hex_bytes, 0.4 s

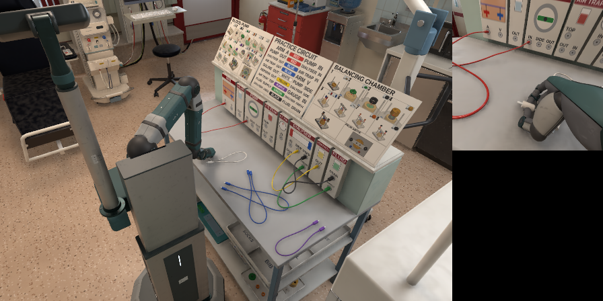R -118 1133 1301, -22 87 44, 89 -1 46, 0, tips 17 37 103, 19 58 106, 6 45 63. Base. Camera 1978, 0 64 77, 100 0 0

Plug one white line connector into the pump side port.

8148088007429FC921FFC800800800800800800800800800800800800
